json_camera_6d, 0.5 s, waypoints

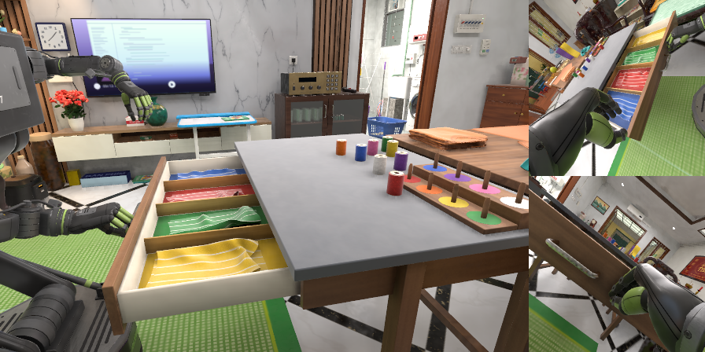R -338 148 773, 59 65 47, 72 -70 6, 0, tips 15 43 123, 22 52 126, 4 48 123, -12 49 121, -28 53 109. L -479 -220 1135, 10 95 29, -86 -6 51, 30, tips 15 -25 124, 21 -69 126, 4 -69 125, -12 -69 122, -28 -72 109. Base. Camera 1041, -2 -94 -33
{"right": {"position": [-0.338, 0.148, 0.773], "rotation": [-0.368, -0.305, 0.879, 0.715, -0.697, 0.058], "gripper": 0.000, "thumb": [0.015, 0.043, 0.123], "index": [0.022, 0.052, 0.126], "middle": [0.004, 0.048, 0.123], "ring": [-0.012, 0.049, 0.121], "little": [-0.028, 0.053, 0.109]}, "left": {"position": [-0.479, -0.220, 1.135], "rotation": [-0.500, 0.303, -0.812, -0.860, -0.063, 0.506], "gripper": 0.030, "thumb": [0.015, -0.025, 0.124], "index": [0.021, -0.069, 0.126], "middle": [0.004, -0.069, 0.125], "ring": [-0.012, -0.069, 0.122], "little": [-0.028, -0.072, 0.109]}, "base": [0.000, 0.000, 0.000]}

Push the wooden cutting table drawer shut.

{"right": {"position": [-0.286, 0.143, 0.780], "rotation": [-0.370, -0.305, 0.878, 0.718, -0.693, 0.062], "gripper": 0.000, "thumb": [0.016, 0.053, 0.120], "index": [0.020, 0.045, 0.122], "middle": [0.004, 0.050, 0.123], "ring": [-0.012, 0.050, 0.122], "little": [-0.028, 0.053, 0.109]}, "left": {"position": [-0.478, -0.220, 1.135], "rotation": [-0.500, 0.303, -0.811, -0.860, -0.063, 0.506], "gripper": 0.030, "thumb": [0.015, -0.025, 0.124], "index": [0.021, -0.069, 0.126], "middle": [0.004, -0.069, 0.125], "ring": [-0.013, -0.069, 0.122], "little": [-0.028, -0.072, 0.109]}, "base": [0.000, 0.000, 0.000]}
